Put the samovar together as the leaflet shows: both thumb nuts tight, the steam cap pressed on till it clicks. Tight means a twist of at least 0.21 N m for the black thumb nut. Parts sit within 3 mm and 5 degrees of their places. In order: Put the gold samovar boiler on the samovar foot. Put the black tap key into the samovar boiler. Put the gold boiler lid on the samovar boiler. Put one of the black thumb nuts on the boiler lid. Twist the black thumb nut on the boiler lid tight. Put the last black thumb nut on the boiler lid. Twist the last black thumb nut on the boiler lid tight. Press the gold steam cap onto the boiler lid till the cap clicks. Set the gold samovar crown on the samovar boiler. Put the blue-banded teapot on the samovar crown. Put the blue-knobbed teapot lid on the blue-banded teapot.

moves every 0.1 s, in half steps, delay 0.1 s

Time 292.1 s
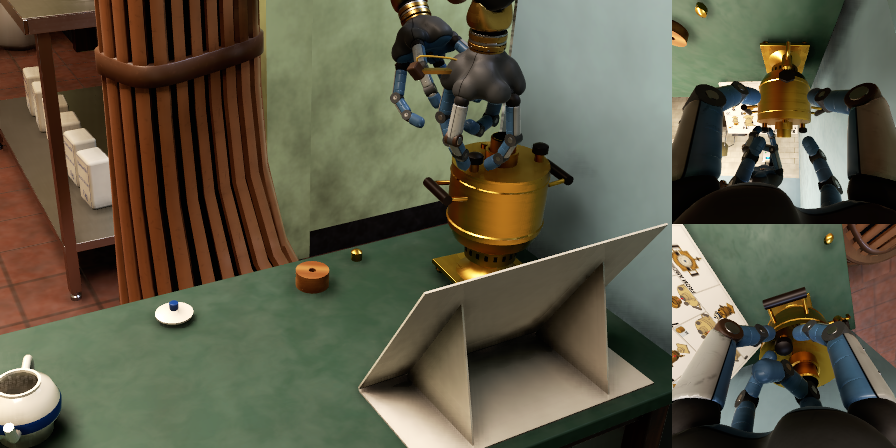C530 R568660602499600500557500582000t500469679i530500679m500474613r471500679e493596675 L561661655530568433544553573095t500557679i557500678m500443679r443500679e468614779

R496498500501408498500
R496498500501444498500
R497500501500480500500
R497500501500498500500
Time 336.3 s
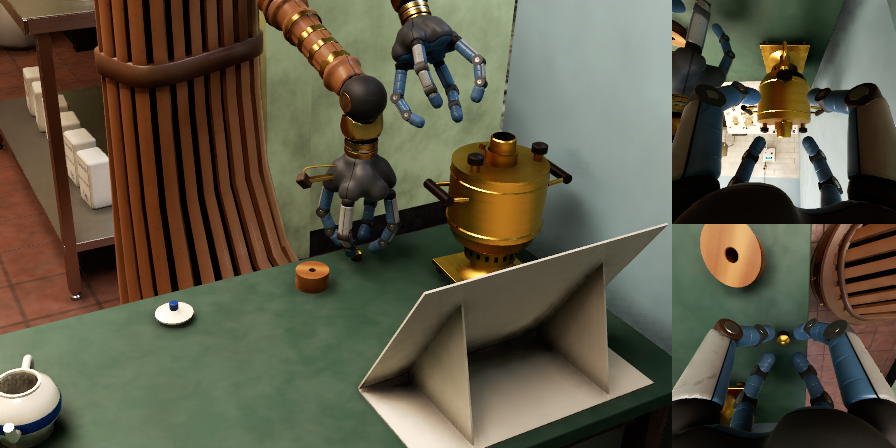C530 R521719628500600500536500593040t500471679i530500679m500530679r469500679e464606704 L561661655530568433544553573095t500557679i557500678m500443679r443500679e469614779

R496524498498500499500t500510495i484500492m500484492r516500492
R496514498t500501499i498500499m500498499r502500499
Rt500508497i489500496m500488496r511500496
Rt500513493i481500489m500481489r519500489
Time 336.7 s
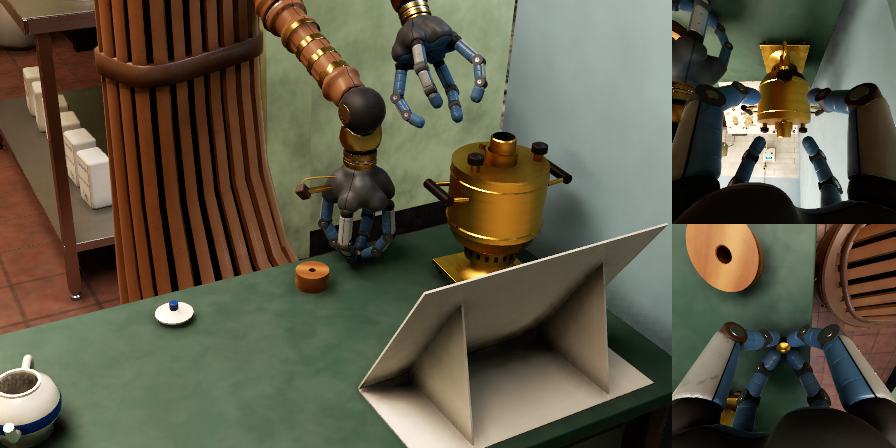C530 R521724628500600500536500593023t500477676i520500675m500520676r479500675e464607702 L561661655530568433544553573095t500557679i557500678m500443679r443500679e469614779

Rt500519489i474500483m500473482r526500483
Rt500511494i483500490m500483490r517500490
Rt500503498i495500497m500495497r505500497
Rt500498501i501500501m500502501r499500501
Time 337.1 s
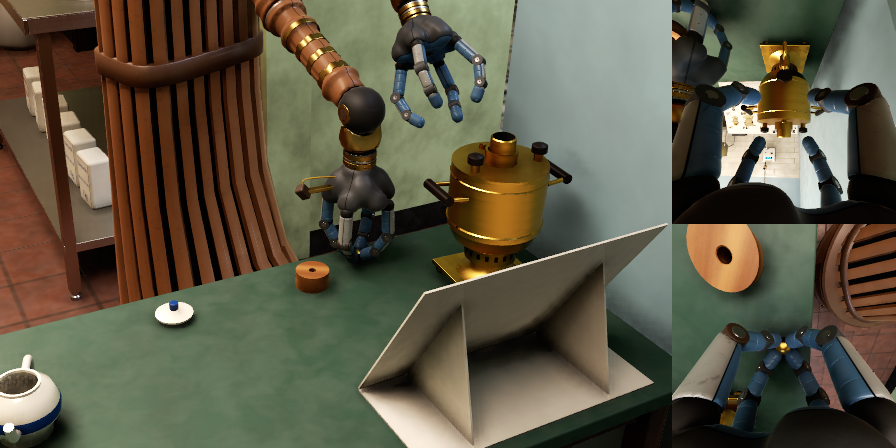C530 R521724628500600500536500593015t500481675i517500674m500516674r482499674e464607702 L561661655530568433544553573095t500557679i557500678m500443679r443500679e469614779

Rt500498500i502500500m500502500r498500500
Rt500498500i502500500m500502500r498500500
hold
hold
Rt500499501i502500501m500503501r499500501
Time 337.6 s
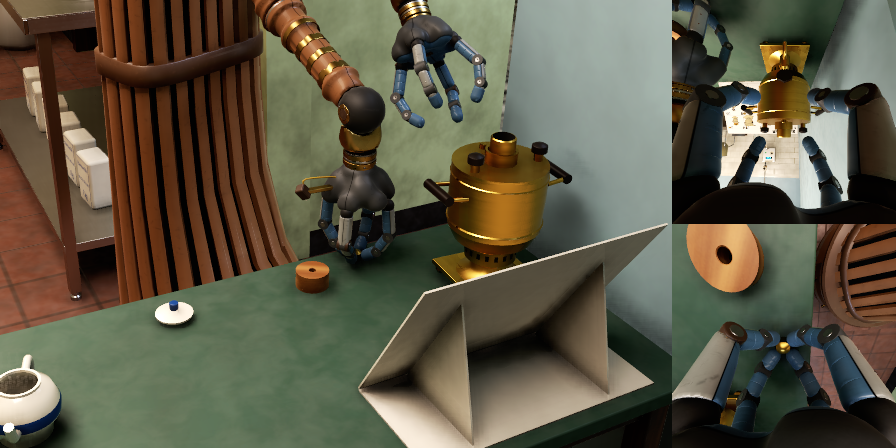C530 R521724628500600500536500593021t500478675i520500675m500519674r479499675e464607702 L561661655530568433544553573095t500557679i557500678m500443679r443500679e469614779

Rt500496502i505500502m500506502r496500502
Rt500495502i507500503m500507503r494500503
Rt500495502i506500503m500506503r494500503
R497500501t500497502i504500502m500504502
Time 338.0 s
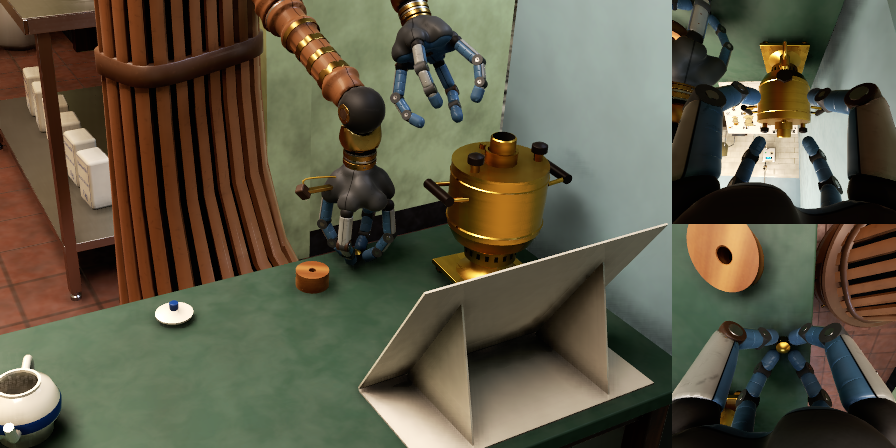C530 R521724628500600500536500593029t500475677i524500676m500524676r476499676e464607702 L561661655530568433544553573095t500557679i557500678m500443679r443500679e469614779

R498502499m500503501
R498504499i502500501r498501501
R498504499t500499501
Rt500498501i502500501m500501501
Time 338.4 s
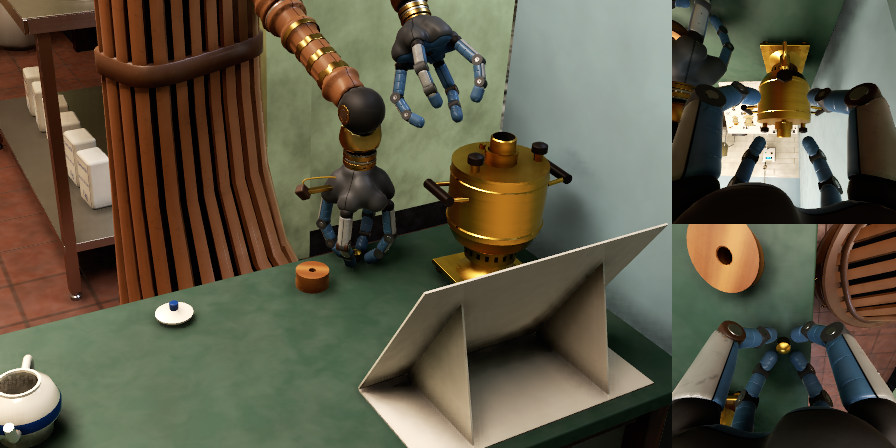C530 R521724628500600499536501593035t500473678i527500678m500528678r473500678e464607701 L561661655530568433544553573095t500557679i557500678m500443679r443500679e469614779

hold
Rt500497501
Rt500501501i499500501m500499501r501500501
Rt500504501i496500501m500496501r504500501
hold
Rt500506500i494500500m500495500r506500500
Rt500506500i494500500m500494500r506500500
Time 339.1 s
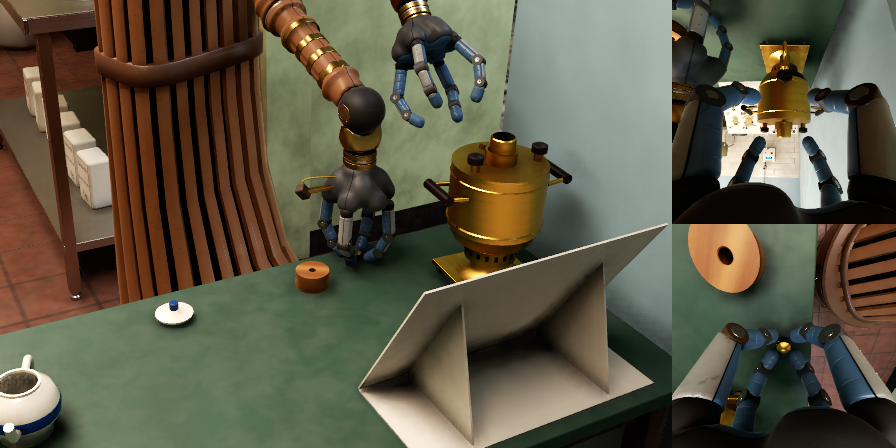C530 R521723628500600500536500593030t500476679i525500679m500525679r475500679e464607701 L561661655530568433544553573095t500557679i557500678m500443679r443500679e469614779

Rt500506500i494500500m500494500r506500500
Rt500506500i494500500m500494500r506500500
Rt500506500i494500500m500497500r506500500
Rt500506497i492500496m500492496r508500496
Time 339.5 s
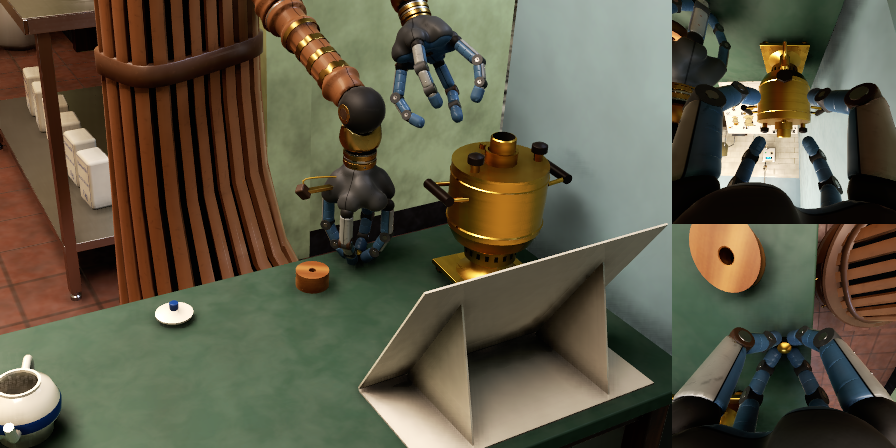C530 R521723628500600499536501593018t500482680i519500680m500520680r481500680e464607701 L561661655530568433544553573095t500557679i557500678m500443679r443500679e469614779

Rt500515490i479499486m500478486r521500486
Rt500522484i468499476m500467476r533500476
Rt500524484i466500475m500465475r534500475
Rm500466476
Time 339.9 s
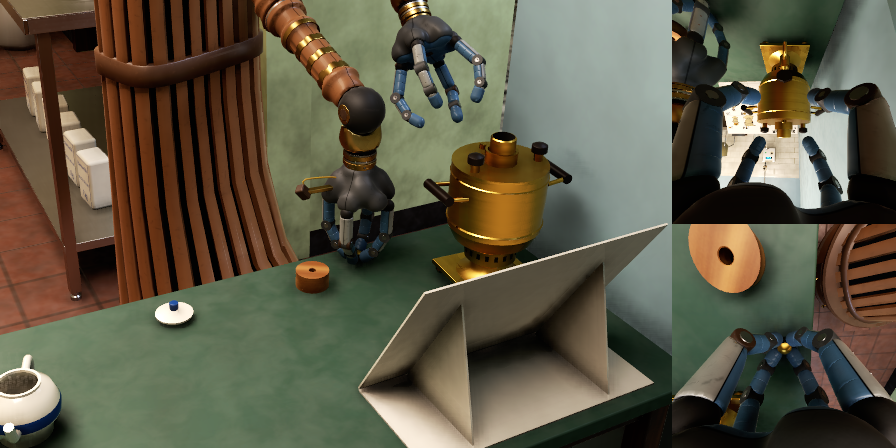C530 R521724628500600499536501593014t500484679i517500678m500518678r483500678e464607701 L561661655530568433544553573095t500557679i557500678m500443679r443500679e469614779

hold
hold
R497486501e505494507
R496464500e507490519
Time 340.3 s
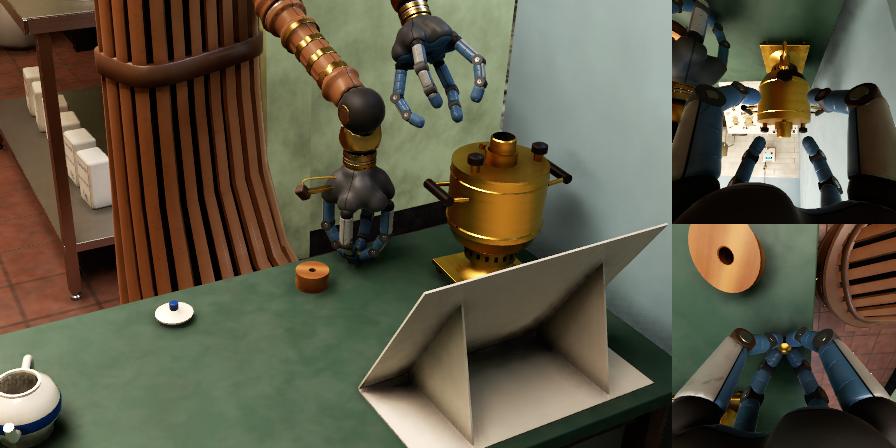C530 R521723628500600499536501593014t500484678i517501678m500518678r483500678e464607701 L561661655530568433544553573095t500557679i557500678m500443679r443500679e469614779

R496436500e504488529
R496418500e505486531
R498410499e525472536
R498410499e542462538
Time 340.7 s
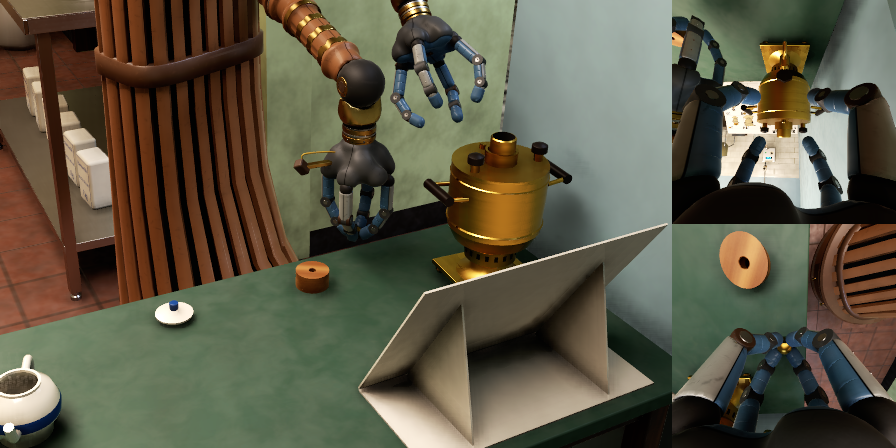C530 R520709627500600499536501593014t500484678i517501678m500518678r483500678e464604708 L561661655530568433544553573095t500557679i557500678m500443679r443500679e469614779

R499412497e534468532
R500412496e521478521
R503414488e521484508
R510418480e527488495
